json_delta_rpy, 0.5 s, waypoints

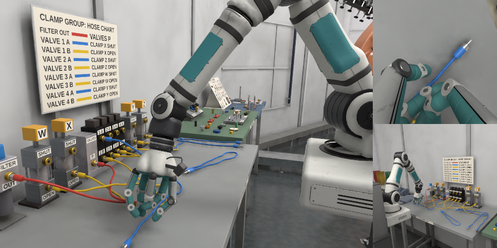R 490 296 45, 3 38 -93, 100 7 6, 30, tips 0 -22 147, -20 6 93, 15 20 147, -13 18 147, 12 4 124. Base. Camera 159 806 393, 40 -89 -22, -91 -41 1

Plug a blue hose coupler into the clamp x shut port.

{"arm": {"position": {"x": 9.5, "y": 53.6, "z": -10.4}, "rotation": {"roll": -4.8, "pitch": -1.4, "yaw": -5.7}, "thumb": {"thumb_x": 0.0, "thumb_y": 0.3, "thumb_z": -0.4}, "index": {"index_x": 0.0, "index_y": -0.1, "index_z": 0.2}, "middle": {"middle_x": 0.0, "middle_y": -0.2, "middle_z": 0.0}, "ring": {"ring_x": -0.2, "ring_y": 0.3, "ring_z": 0.0}, "little": {"little_x": 0.2, "little_y": 0.2, "little_z": -0.3}}, "base": {"forward": 0.1, "left": -0.1, "turn_left": 0.0}}
